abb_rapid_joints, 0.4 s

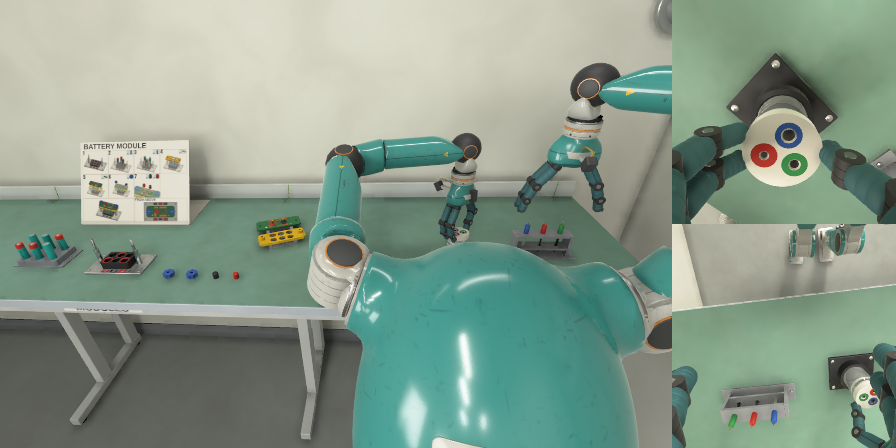R joints 24 143 39 116 -31 89 143, 316 -195 271, 0 0 -100, 0 100 0, 126, tips 0 -75 146, 12 74 147, -12 74 147. L joints 125 38 -77 90 -74 89 35, 471 -34 101, -4 -4 -100, 71 -70 0, 50, tips 0 34 145, 12 -33 146, -12 -33 146. Torso joints 390. Camera -411 143 645, 84 16 -51, 15 -99 -5
T_ROB_R: MoveAbsJ [23.6,143.2,39.3,115.7,-31.0,88.7,142.7], vmax, fine, tool0;
T_ROB_R: g_MoveTo 126.1;
T_ROB_R: Set_thumb [0.0,-74.9,145.6];
T_ROB_R: Set_index [11.5,73.6,146.7];
T_ROB_R: Set_middle [-11.5,73.6,146.7];
T_ROB_L: MoveAbsJ [125.3,38.0,-76.9,90.2,-74.4,89.5,35.1], vmax, fine, tool0;
T_ROB_L: g_MoveTo 49.8;
T_ROB_L: Set_thumb [0.0,33.6,145.3];
T_ROB_L: Set_index [11.5,-33.3,146.4];
T_ROB_L: Set_middle [-11.5,-33.3,146.2];
Set_torso [389.9];

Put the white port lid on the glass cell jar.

T_ROB_L: MoveAbsJ [125.0,38.0,-77.1,90.4,-74.7,89.1,35.1], vmax, fine, tool0;
T_ROB_L: g_MoveTo 35.1;
T_ROB_L: Set_thumb [0.0,15.9,140.2];
T_ROB_L: Set_index [11.5,-18.9,143.6];
T_ROB_L: Set_middle [-11.5,-19.1,143.5];
